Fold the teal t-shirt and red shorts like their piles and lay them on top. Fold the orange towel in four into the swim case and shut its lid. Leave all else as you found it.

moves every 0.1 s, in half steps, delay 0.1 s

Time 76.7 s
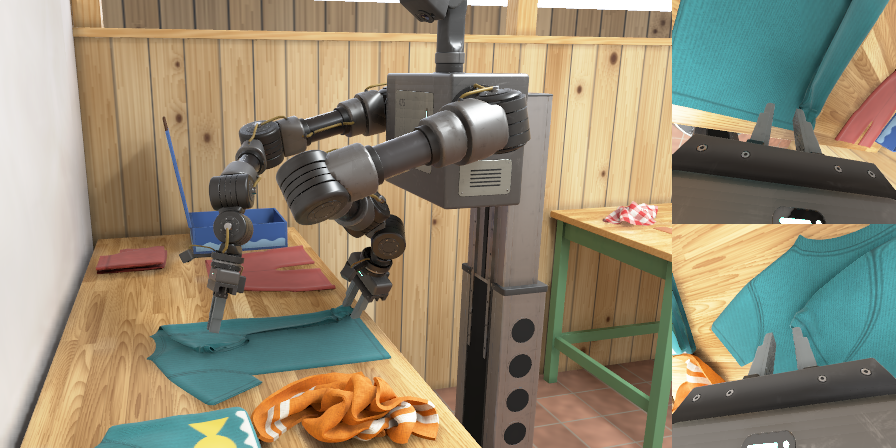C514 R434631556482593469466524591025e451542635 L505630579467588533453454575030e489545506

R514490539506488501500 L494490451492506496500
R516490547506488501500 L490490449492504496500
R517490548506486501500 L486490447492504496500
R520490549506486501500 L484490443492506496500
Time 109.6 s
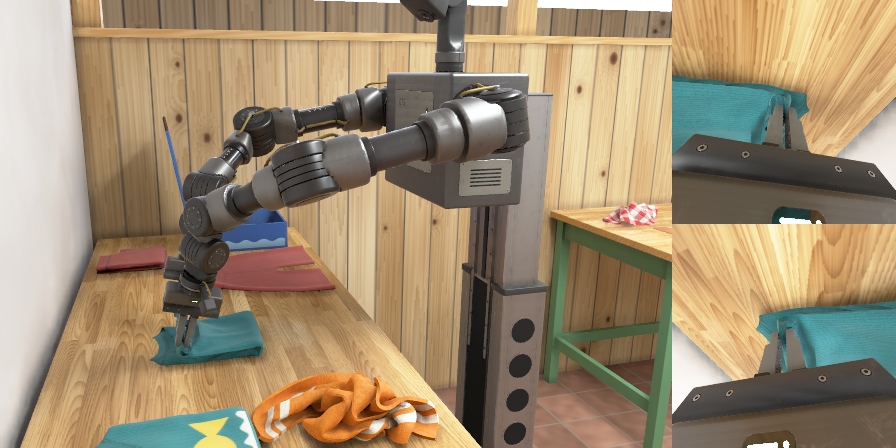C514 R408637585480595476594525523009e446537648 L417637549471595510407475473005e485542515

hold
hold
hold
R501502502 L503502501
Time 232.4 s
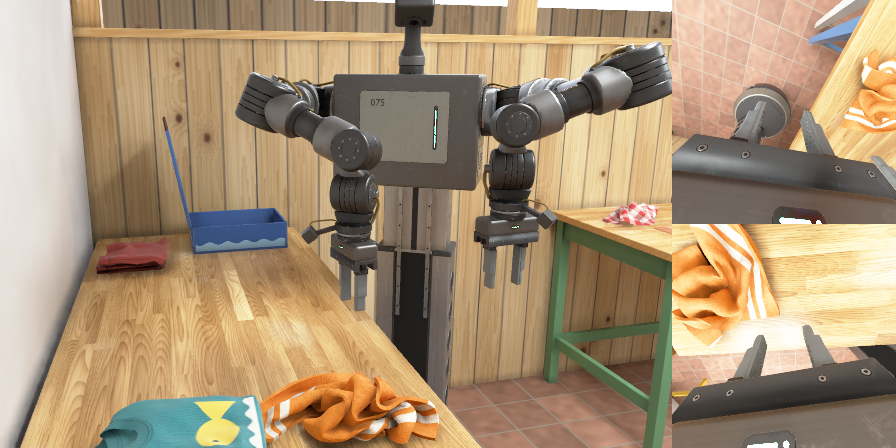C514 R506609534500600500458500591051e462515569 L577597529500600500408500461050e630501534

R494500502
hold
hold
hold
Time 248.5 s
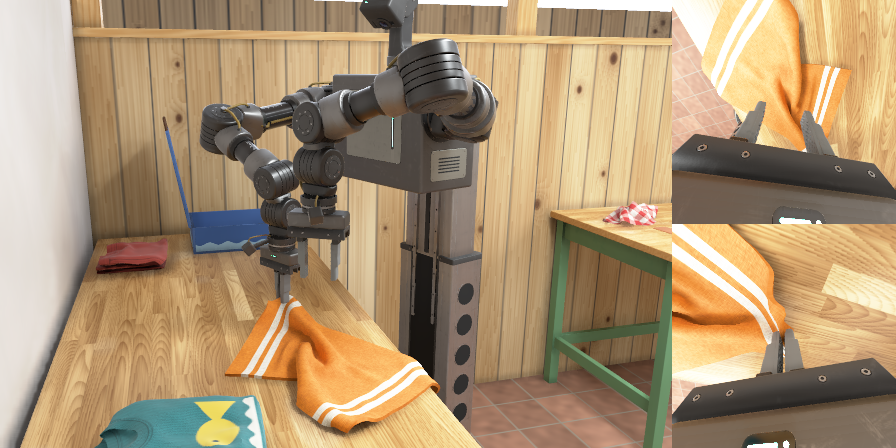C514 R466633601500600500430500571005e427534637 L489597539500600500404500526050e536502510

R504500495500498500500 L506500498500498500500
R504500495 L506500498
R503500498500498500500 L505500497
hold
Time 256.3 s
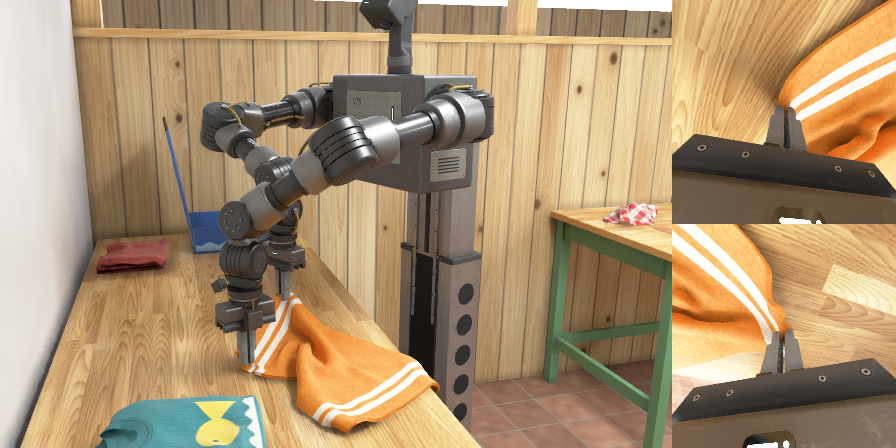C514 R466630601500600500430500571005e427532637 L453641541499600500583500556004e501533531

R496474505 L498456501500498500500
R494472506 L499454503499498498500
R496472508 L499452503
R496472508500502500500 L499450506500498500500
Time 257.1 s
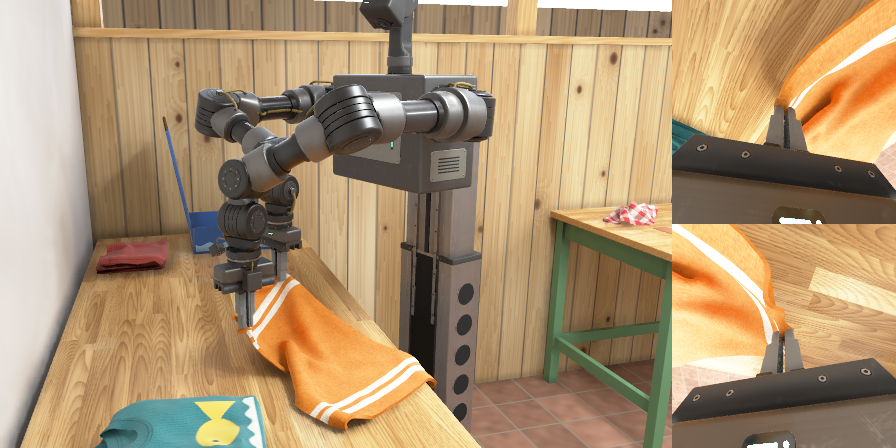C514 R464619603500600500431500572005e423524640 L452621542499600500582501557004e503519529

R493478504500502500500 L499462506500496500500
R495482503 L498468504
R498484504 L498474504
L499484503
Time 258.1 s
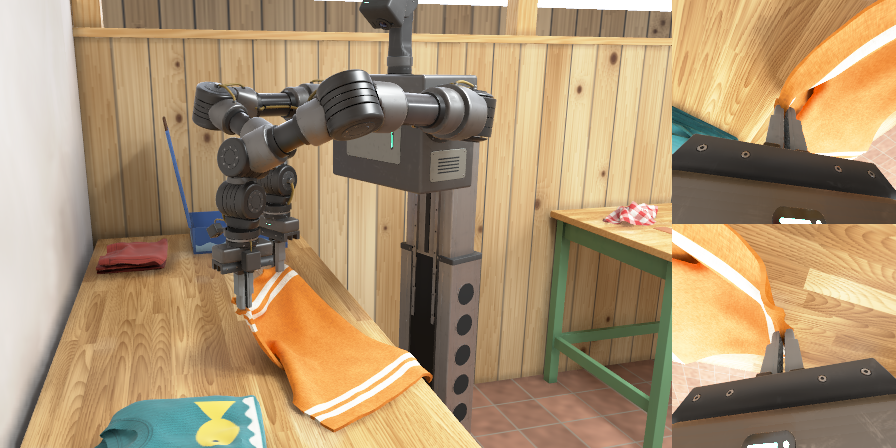C514 R463615604500600500431500573005e422520641 L452614543499600500581500559004e504514528

R492478503499500503500 L497478502498498504500
R489472505 L495470503497498507500
R488470508498500504500e501456504 L495466503497498507500
R486464507e501440509 L495464503498500504500
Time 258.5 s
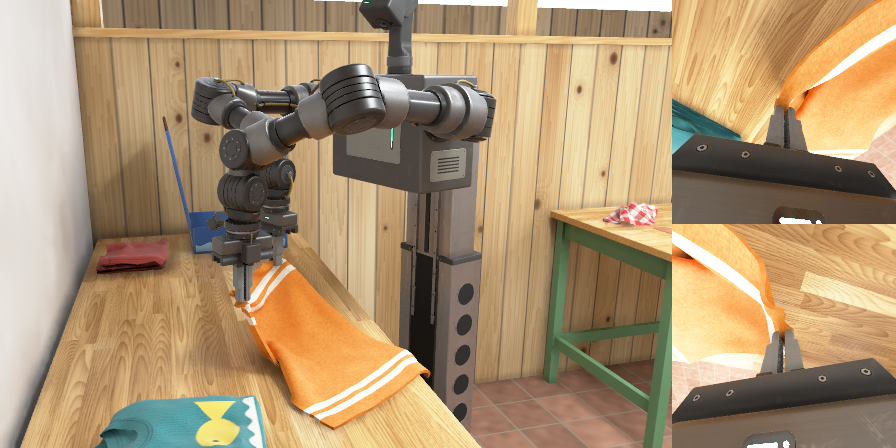C514 R461609605498600499432500573005e422515642 L451609544496600499580504560004e505510528

R484462508499500503500e501448509 L493460504496500505500
R482460509499502503500e497462514 L492458505497498507500
R482456509498502504500e495460518 L489452505497498507500
R482456509 L490454507499498506500
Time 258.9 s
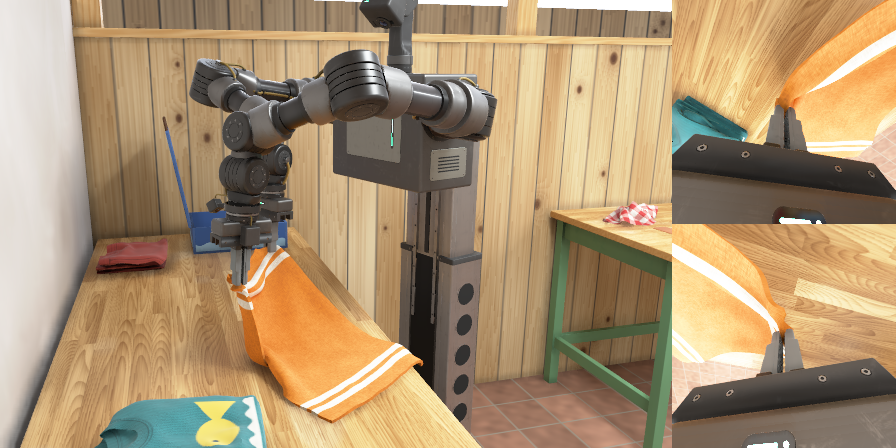C514 R458602606496600498432499574005e421507644 L449601545492600497580508560004e506506528

R481452510499500503500 L488452508497498507500
R479450512499500506500 L487448509497500507500
R479450512 L487448509496500505500
R477448513498500504500e503442529 L485446510497498507500
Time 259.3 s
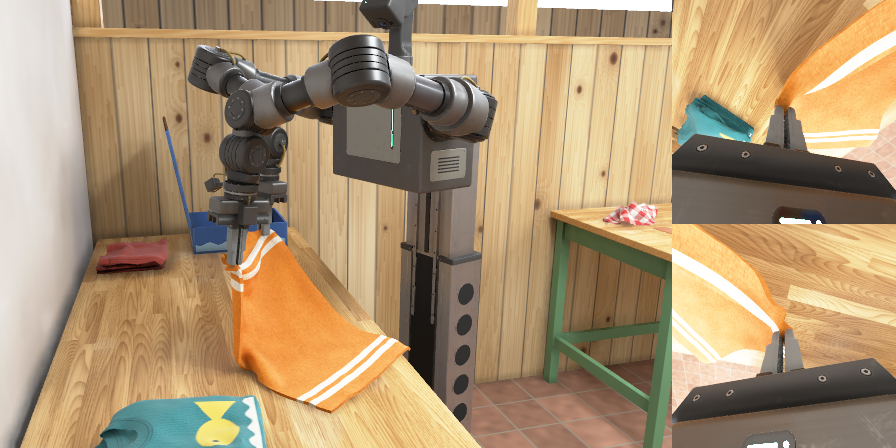C514 R453591608493600496433498574005e420497650 L447589546488599495579513560004e508498529

R478446514498500504500e508430531 L483444511497498507500
R478446517e506438534 L484444513497498507500
R478444517499502503500 L482444512497500507500
R476446518498502504500 L478446514497500507500
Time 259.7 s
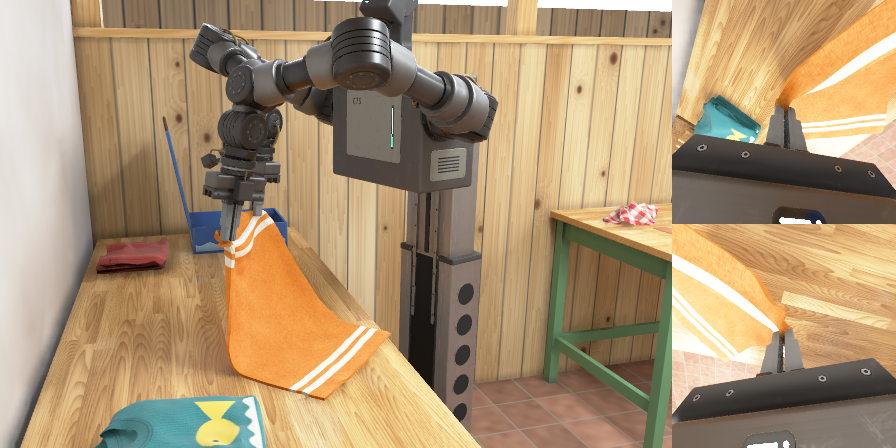C514 R448579612490599495433497574005e421484658 L443578549483598493577518561004e508491531

R474448519499502506500 L475448516497498507500
R473446520 L474448519497498507500
R474446522499500503500 L473448520496498508500
R474446522498500504500 L473448520496500508500
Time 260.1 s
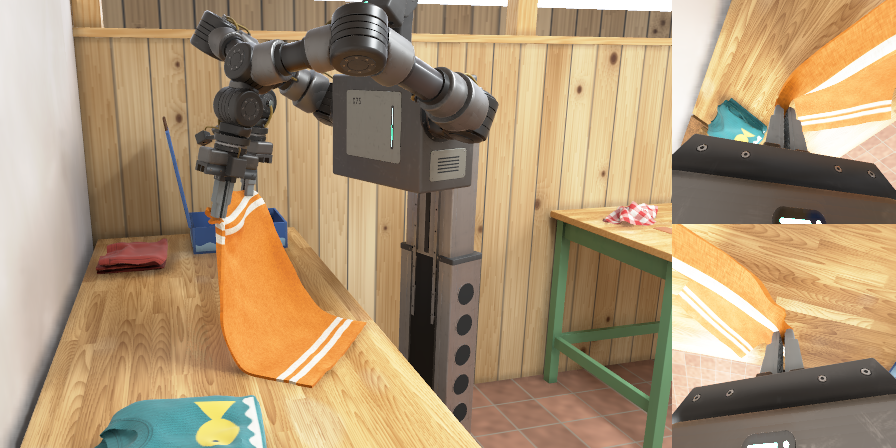C514 R443568616488599494434496575005e420476667 L438567552478597490576523561004e507485536

R474448522499500506500 L474450519497500507500
R475448521499502506500e515452545 L475450516497498507500
R474450519e524444547 L475450516497498507500
R476450518498500504500e521452546 L477450515497498507500
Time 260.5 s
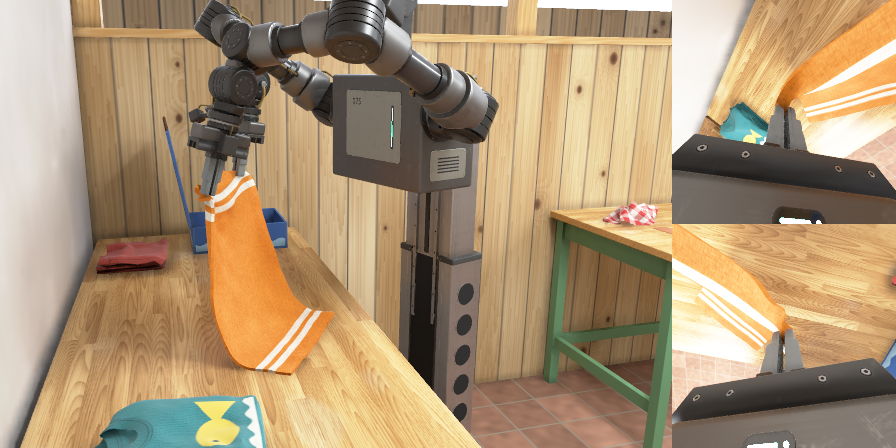C514 R437558620485599493435495575005e423467677 L432557556474596488574528561003e506479541

R480448518498500504500 L479450516497500507500
R482450517498502504500 L479452516497500507500
R483452514499502506500 L481454515496498508500
R483454511 L483456511496498508500
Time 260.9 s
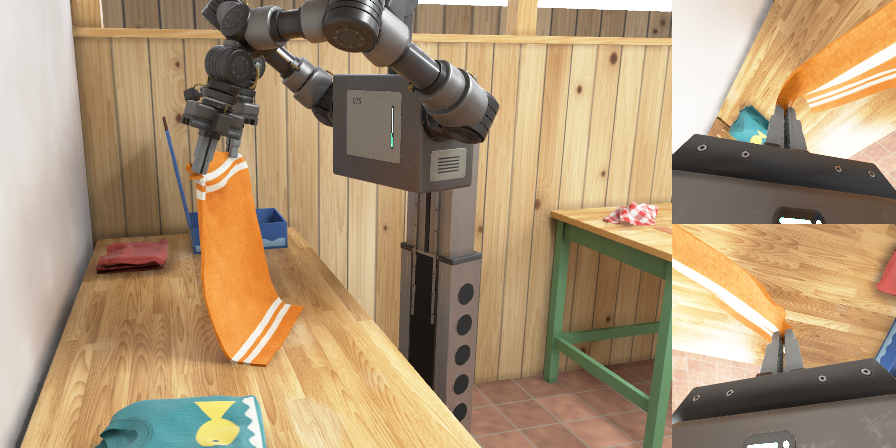C514 R434548623482598491435495576005e425462683 L428548559470595487573532561003e505475545

R485456510499500503500e523470531 L487456509497498507500
R488460510499500503500e530464531 L488458508499500506500
R488460510499500506500e528468527 L488460508497500507500
R489462509498502504500e517478522 L488464508497498507500
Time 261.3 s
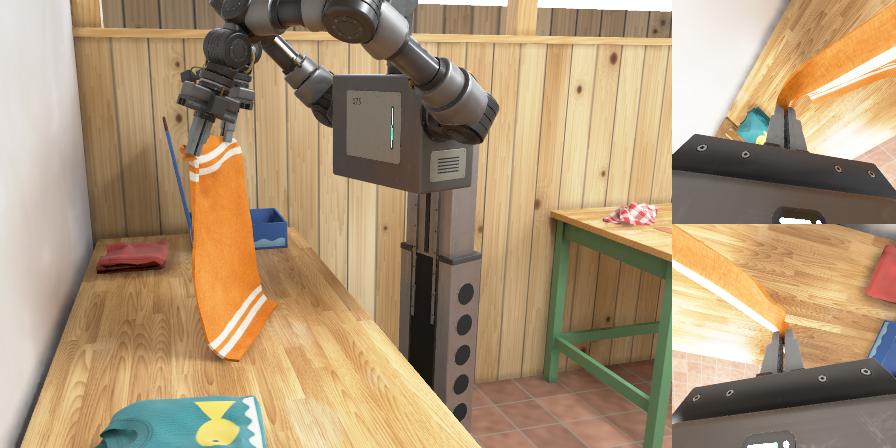C514 R430539626479597490435494576005e430455691 L425538561466593484571537561003e506470550

R490466507498502504500e513484520 L488466508497498507500
R490470507 L490470507497500507500
R492474505499500503500 L493476504499500506500
R498484504499500503500 L497484502
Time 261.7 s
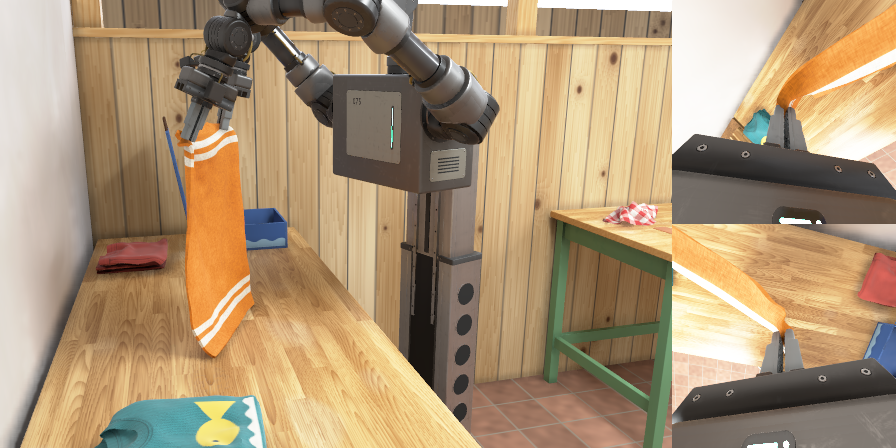C514 R428532627477597489436494577005e433452695 L423532563462591483569540561003e507467552

R500494500
L500500500498500501500
R500500500 L499500498
hold
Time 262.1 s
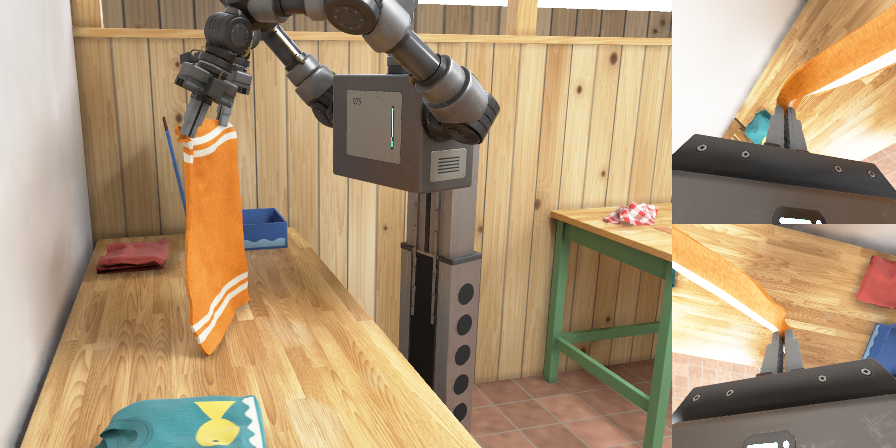C514 R428531627477597489436493577005e433452695 L423531563461591482568541560003e507467553

hold
hold
hold
hold
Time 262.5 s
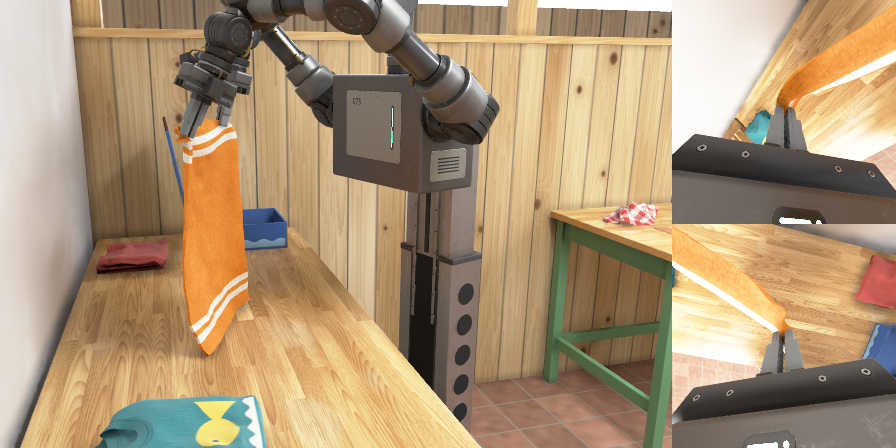C514 R428531627477597489436493577005e433452695 L423531563461591482568541560003e507467553

hold
R500500500
hold
hold
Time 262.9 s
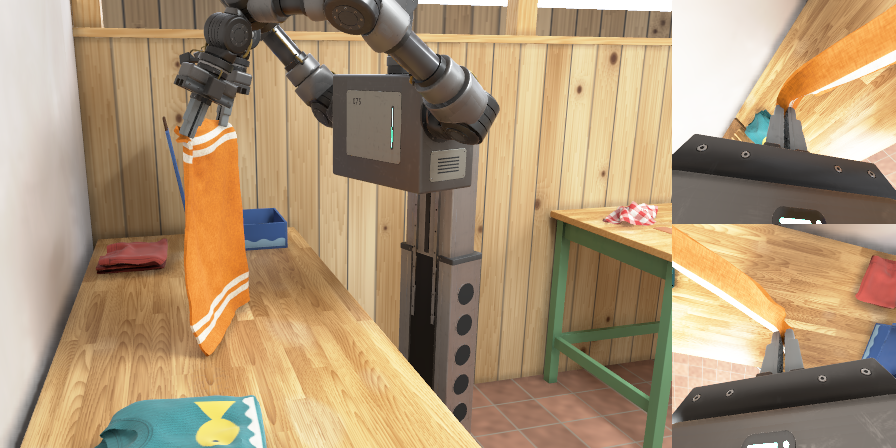C514 R428531627477597489436493577005e433452695 L423531563461591482568541560003e507467553

hold
hold
hold
hold
hold
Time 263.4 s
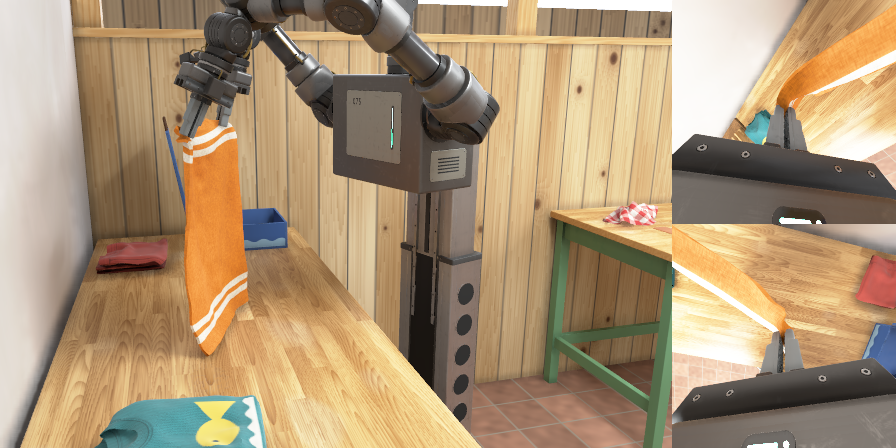C514 R428531627477597489436493577005e433452695 L423531563461591482568541560003e507467553

hold
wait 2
R497494499 L498494501501500502500
R494486502499500503500 L494486502502500503500
R489480502498500504500 L488480500502500506500
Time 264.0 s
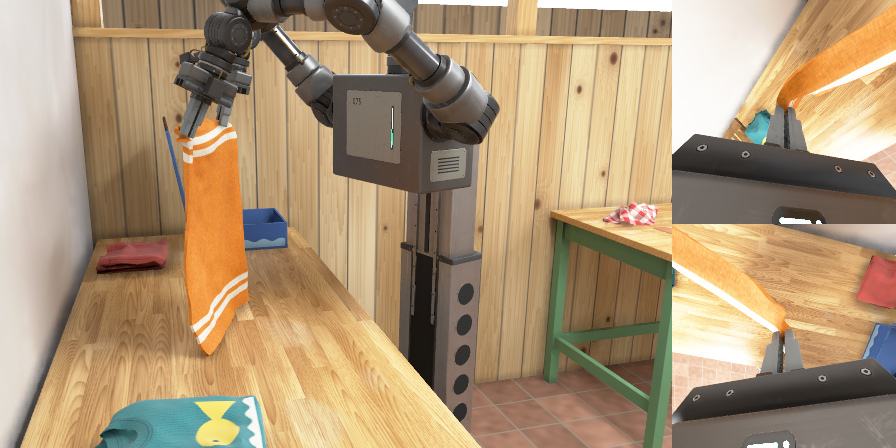C514 R428531627477597489436493577005e433451695 L423530563461590483568541561003e507467553

R485476503498500504500 L487476502502500506500
R481476503499500506500 L482474502502502506500
R479476504499500506500 L479474502502502506500
R478476503498500504500 L478478500502500506500
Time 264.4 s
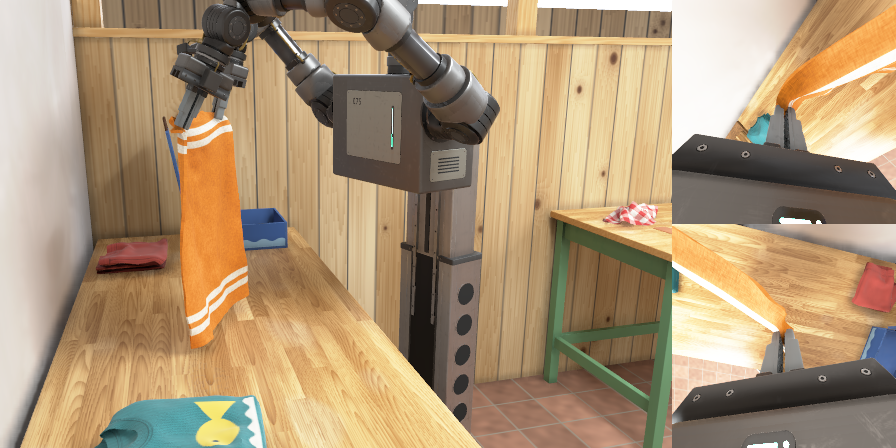C514 R425526628474596487436492577005e434450698 L419525563457589484567543561003e507466554

R478478503498500504500 L477478501502500506500
R478480503499502506500 L478480503502500506500
R479484504499502506500 L478482503502500506500
R481486503498500504500e508492509 L481486500502502506500
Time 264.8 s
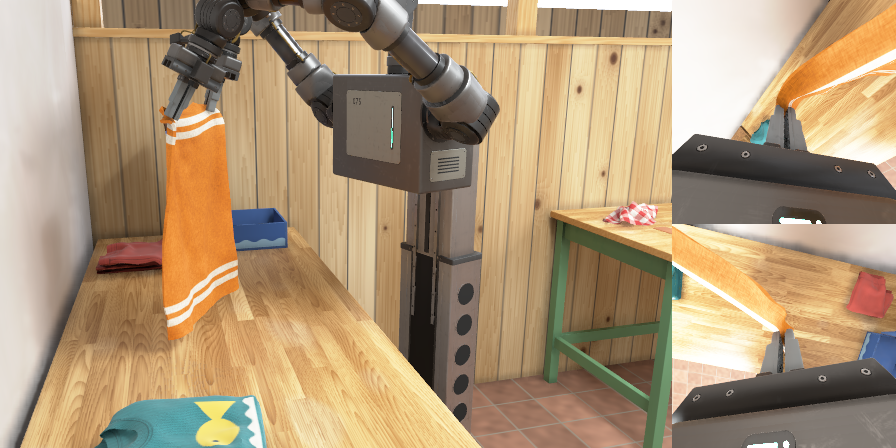C514 R420522628471595486437492577005e435450699 L415521563454588486566544561003e506465556

R484490501498500504500e513488508 L484490501502502506500
R493494500 L491494501
hold
hold
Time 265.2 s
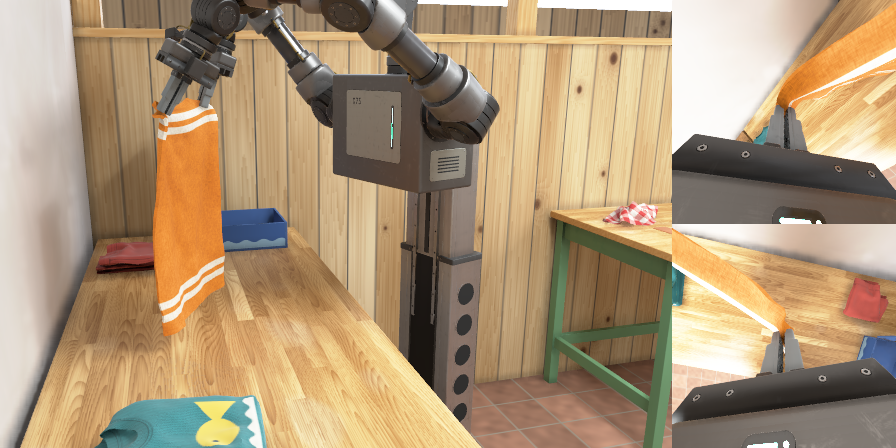C514 R417520628469594485437491577005e437448701 L412519564451586487565546561003e505466557

hold
hold
hold
hold
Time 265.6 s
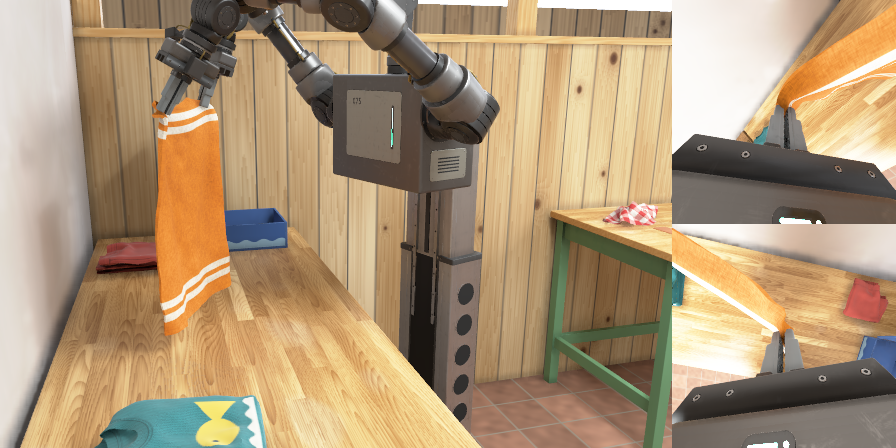C514 R417520628469594485437491577005e437448701 L412519564451586487565546561003e505466557

hold
hold
hold
hold
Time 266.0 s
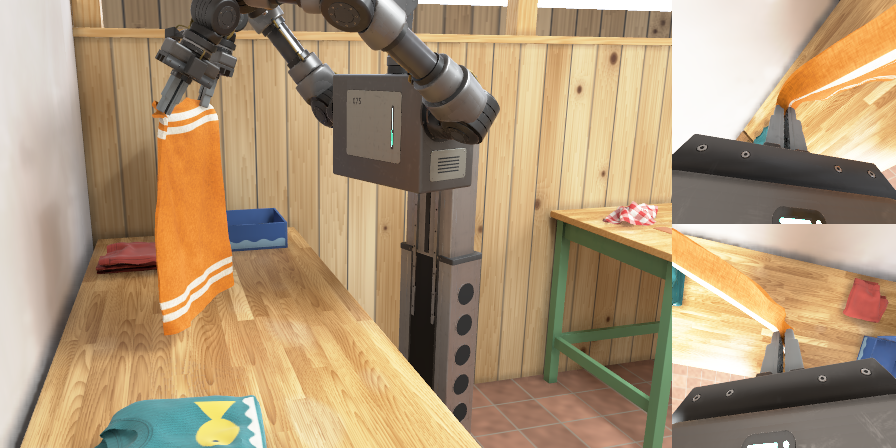C514 R417520628469594485437491577005e437448701 L412519564451586487565546561003e505466557

hold
hold
hold
hold
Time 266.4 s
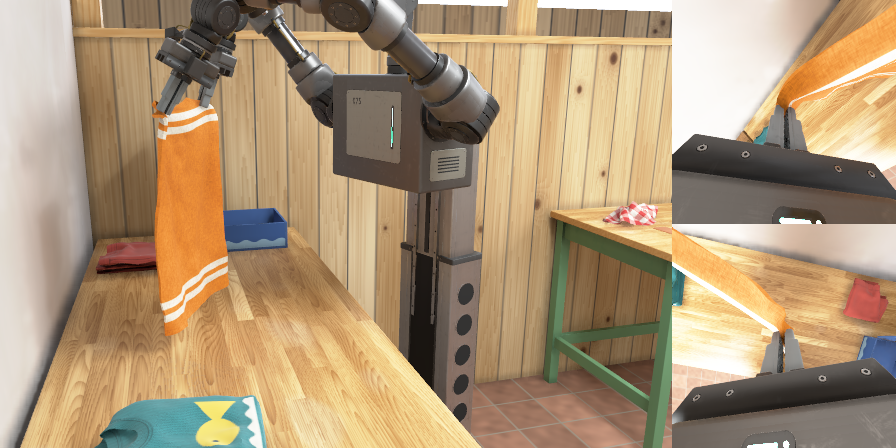C514 R417520628469594485437491577005e437448701 L412519564451586487565546561003e505466557

hold
hold
hold
hold
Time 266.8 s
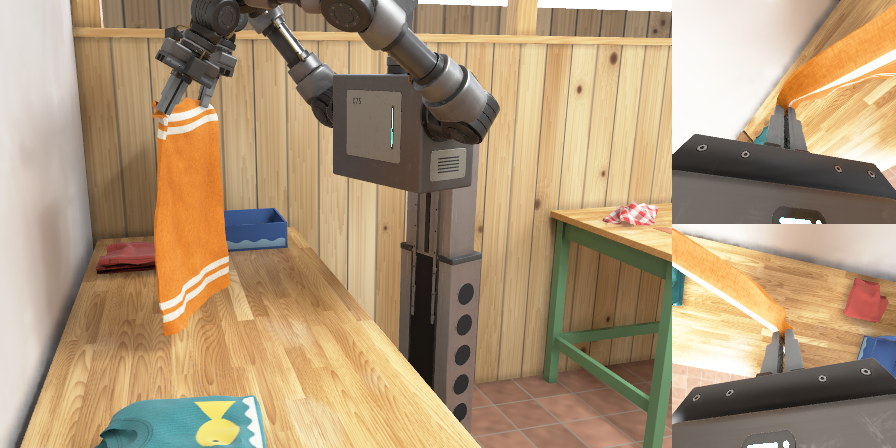C514 R417520628469594485437491577005e437448701 L412519564451586487565546561003e505466557

hold
hold
hold
hold
